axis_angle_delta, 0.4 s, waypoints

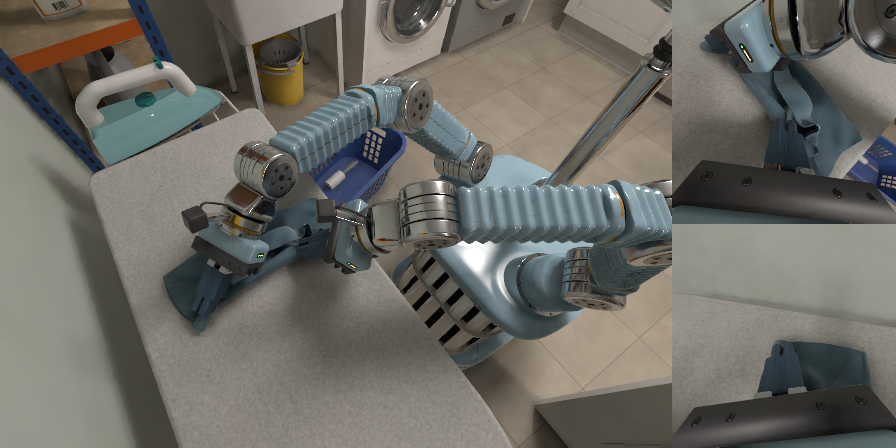R 760 -103 904, 76 37 -53, 45 -89 2, 3. L 581 -99 905, 53 -52 -67, -69 -72 1, 3. Camera 679 154 1424, -26 -44 -86, -84 54 -2

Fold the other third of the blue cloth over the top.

right position: -0.1 0.5 0.1; rotation: 0.97 0.05 0.22 0.1; gripper: 2.1
left position: 0.4 0.4 0.0; rotation: 0.06 0.87 -0.48 0.1; gripper: 2.1
